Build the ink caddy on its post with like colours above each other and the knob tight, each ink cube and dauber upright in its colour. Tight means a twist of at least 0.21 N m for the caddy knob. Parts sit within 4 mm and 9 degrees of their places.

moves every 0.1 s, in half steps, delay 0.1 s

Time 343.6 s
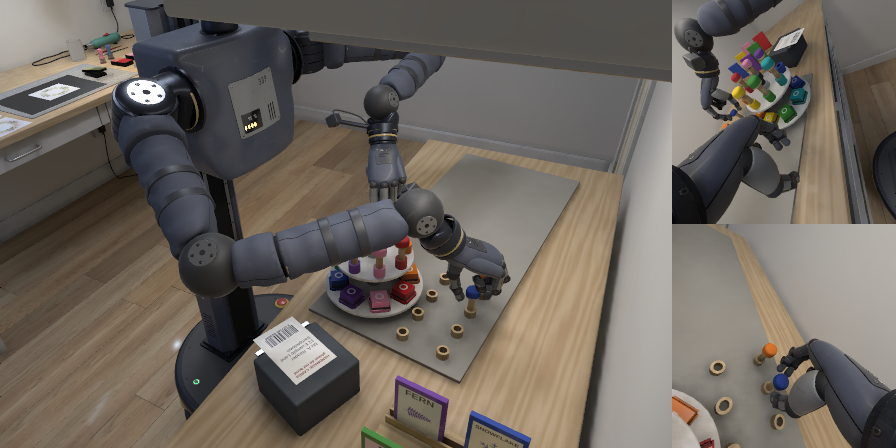C535 R552654413504600501599496515027t515526625i523567626m507568625r490540566l479539560e449618393 L516651476500600500500500600041t516481624i523426625m506425625r490459566l478462559e559589568

Rt500505500i500494500m500495500
Rt500505500i500494500m500495500
Rt500500499i500500499m500495500
Rt501506498i500497498m500499499
Rt502513496i499494498m499497498r500500498l500501498
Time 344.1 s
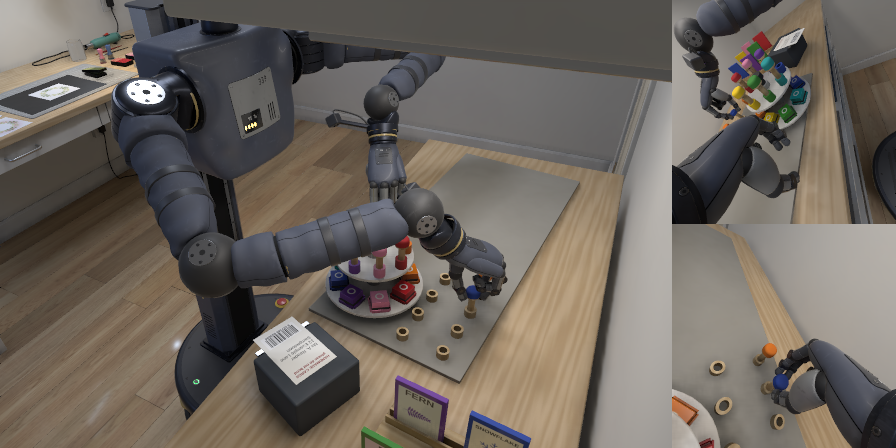C535 R552654413504600501599496515020t515528625i524564625m507562626r490540566l479539560e449618393 L516651476500600500500500600041t516481624i523426625m506425625r490459566l478462559e559589568

Rt502518495i499492498m499495497r500500497l501500497
Ri498491498l501500497
Rm500494498r500500497l501500497
Ri498490497r500500497
Rl500500498
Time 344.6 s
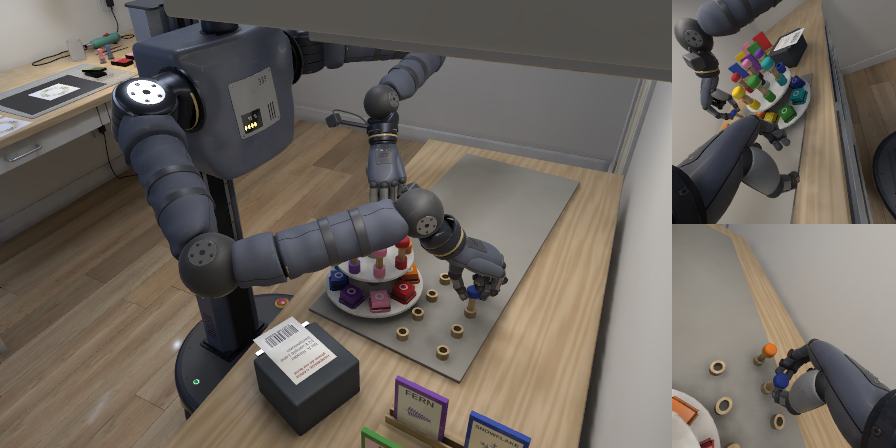C535 R552654413504600501599496515017t515531624i524564626m506562625r490540562l479539556e449618393 L516651476500600500500500600041t516481624i523426625m506425625r490459566l478462559e559589568

Rr500500497l500500498
Rt502516495i499490497l500500498
Rt502517495m500494497r500501497l500501498
R500494500l500501498
R500488500
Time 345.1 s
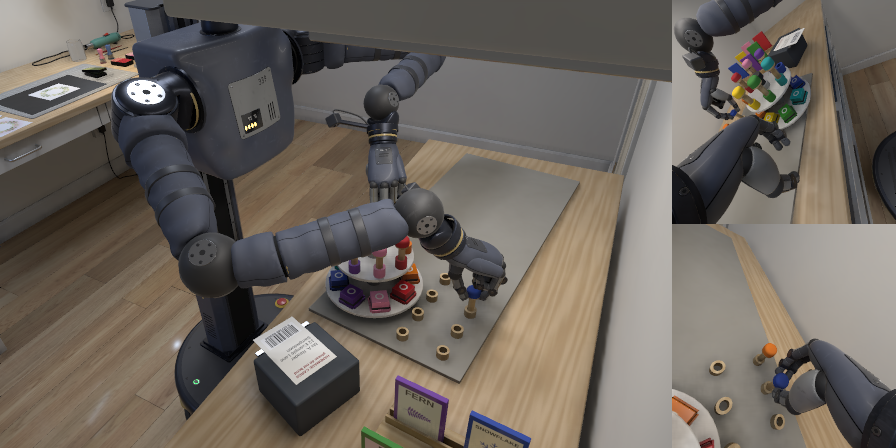C535 R552654413504600501599496515017t515531624i525563626m506562625r491541558l479540553e449618393 L516651476500600500500500600041t516481624i523426625m506425625r490459566l478462559e559589568

R500476500i498489497r499501499l500501499
R500468500
R492456502
R482446504r500501499l500501499
R473434506e487468480
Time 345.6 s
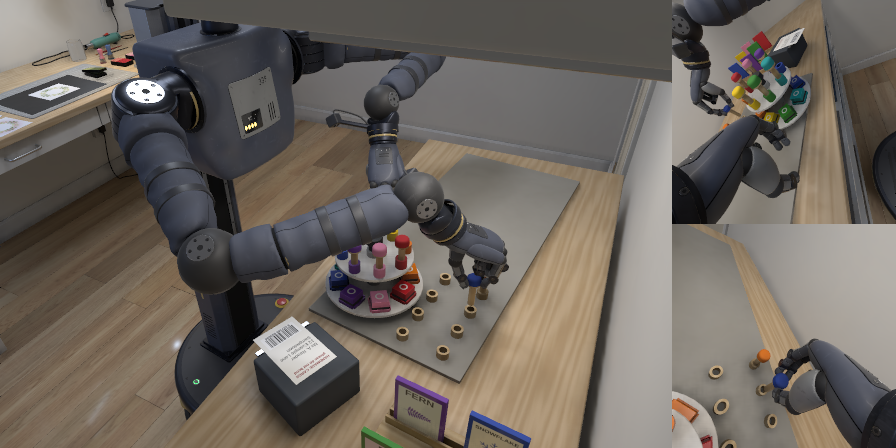C535 R551644413504600501599496515017t515531624i525563626m506562624r490542557l478541551e449614392 L516651476500600500500500600041t516481624i523426625m506425625r490459566l478462559e559589568

R467428510
R462422513
R458422512
R458422512
R454424513
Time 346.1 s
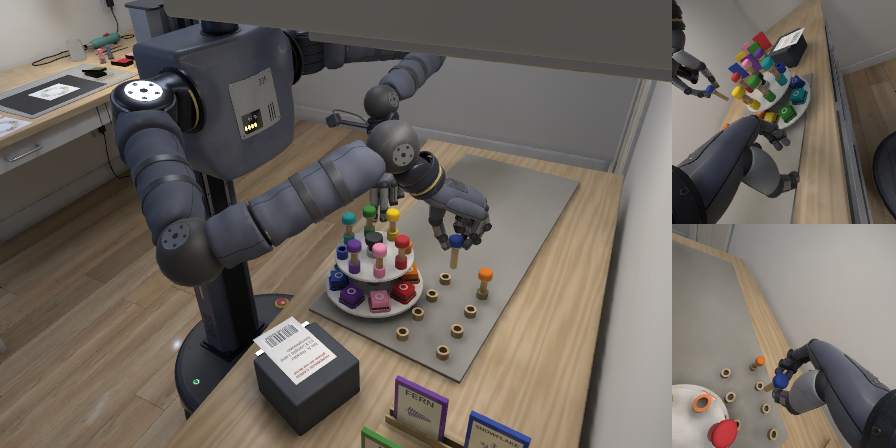C535 R541624416505600501599495515017t515531624i525563626m506562624r490542556l478542551e444606387 L516651476500600500500500600041t516481624i523426625m506425625r490459566l478462559e558589568

R446438516
R437456519
R431472520
R425486523
R424496526e449494485
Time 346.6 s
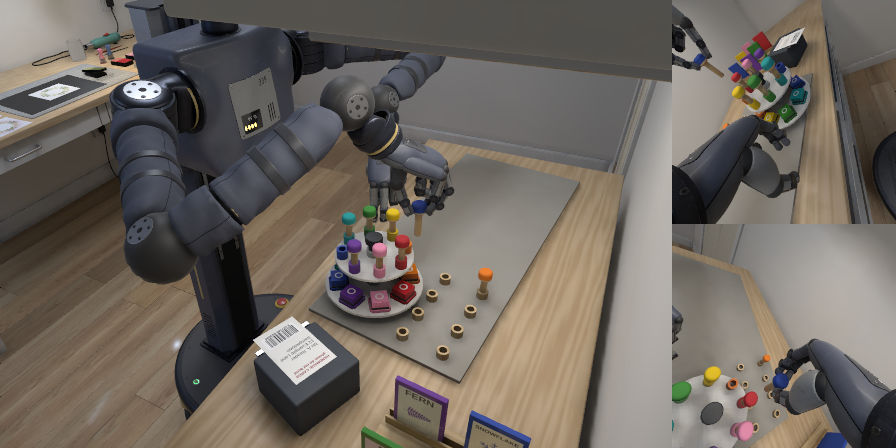C535 R524613421505600500599495515017t515531624i525563626m506562624r490542556l478542551e435602383 L516651476500600500500500600041t516481624i523426625m506425625r490459566l478462559e558589568

R424500528e447492485
R426498525
R425498521
R426500519
R431506520
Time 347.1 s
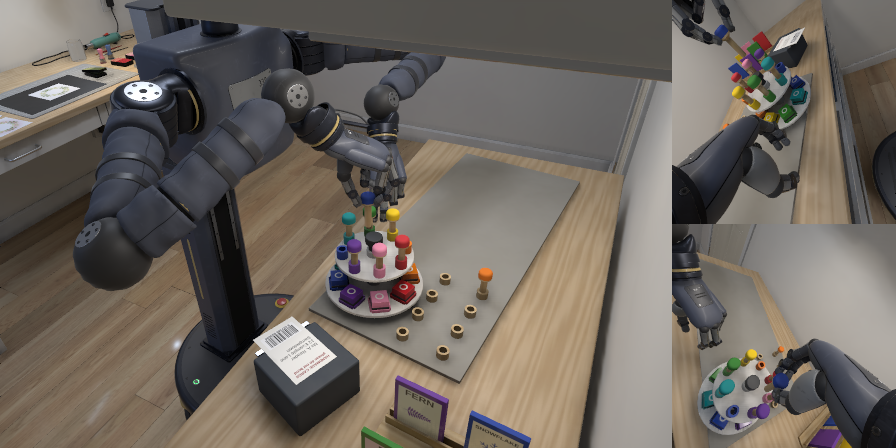C535 R503613428505600500599495515017t515531624i525563626m506562624r490542556l478542551e420601379 L516651476500600500500500600041t516481624i523426625m506425625r490459566l478462559e559589568

R451518518
R472532513
R489536507
R498534502500500502500
R500532502
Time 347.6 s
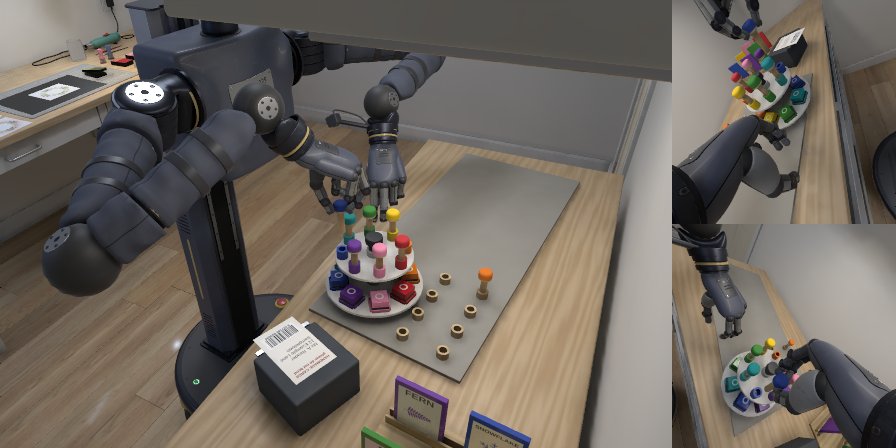C535 R496620430504600501599496515017t515531624i525563626m506562624r490542556l478542551e412603379 L516651476500600500499500600041t516481624i523426625m506425625r490459566l478462559e558589568

R500530500
R498526498
R500520498t503517495i497488496m500494498r500501500
R500510500
hold
